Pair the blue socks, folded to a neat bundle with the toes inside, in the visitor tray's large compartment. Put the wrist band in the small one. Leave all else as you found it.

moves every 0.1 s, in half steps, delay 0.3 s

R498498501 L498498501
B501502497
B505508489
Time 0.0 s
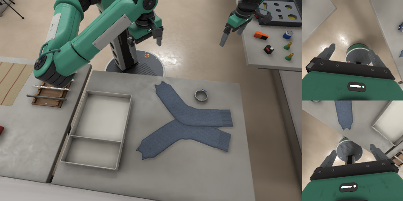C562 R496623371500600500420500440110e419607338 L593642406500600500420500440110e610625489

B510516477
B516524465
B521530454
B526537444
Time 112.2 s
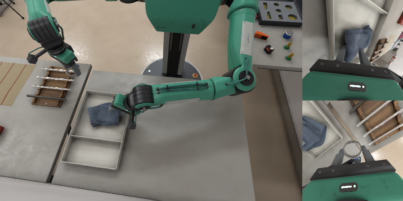C562 R414644364500600500416500555058e374601448 L459666325438578508423437511042e584634342

L523446500497500490500
L516444500499500490500e493454491
L509460502
hold
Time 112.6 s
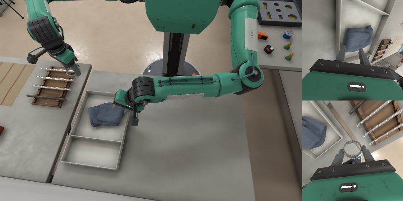C562 R414644364500600500416500555058e374601448 L465658324447584507417446512042e585626339

hold
hold
L504492501500500500505
L509488502499500498500
L513482503499500496500
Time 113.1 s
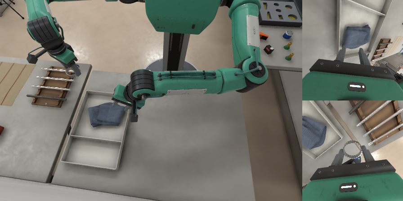C562 R414644364500600500416500555058e374602448 L467652324450586507415449512042e585619338

L517480502498500494504
L521478502498500494500
L526478503500500494505
L530476504500500494500
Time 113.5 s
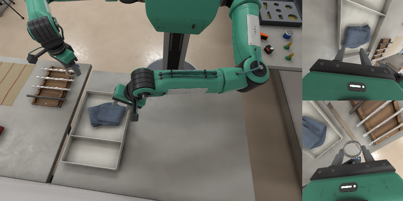C562 R414644364500600500416500555058e374602448 L468650324451587507414451512047e585618338

L534476503498500494505
L541476505498500492500
L545476506500500492506
L552474507500500492500
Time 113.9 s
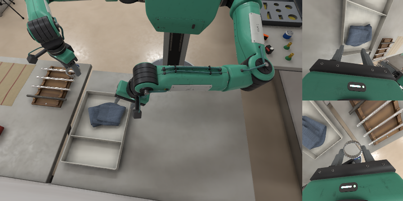C562 R414644364501600500416500555058e374602448 L473646324455589506412455513056e588614337

L556476507499500490506e532476497
R505496495 L564478507499500490500e539474498
R509494487 L567480511499500490507
R511492480 L575482510499500490500
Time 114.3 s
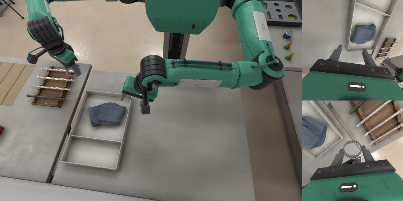C562 R414644364501600500416500555058e374602448 L480642325459591505410459513067e594611336

R512490476 L579482509499500490507
R513490473 L584484510499500488500
R514490469e506490461 L586486510499502488506
R515490465 L588488511499502488500
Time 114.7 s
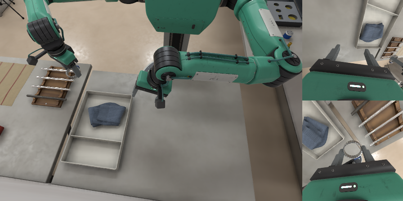C562 R415644361501600500416500555058e375602444 L495637326467594504407467513080e604606336

R518490460 L591490512499500490507
R519490457 L591494512499500490500
R521490455 L592494510499500490506
R520490453 L590496510499500490500e564486522
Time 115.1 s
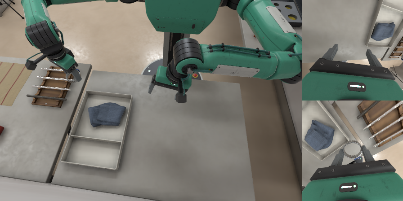C562 R417642354501600500416500555058e376600437 L513634328475597503404474514093e617604338

R520492451e516492446 L589496513499500488505e565488524
R520492451 L584498512499500490500e558498523
R519492449 L582500513499500490500e557496526
R517496450 L582504513499500490500
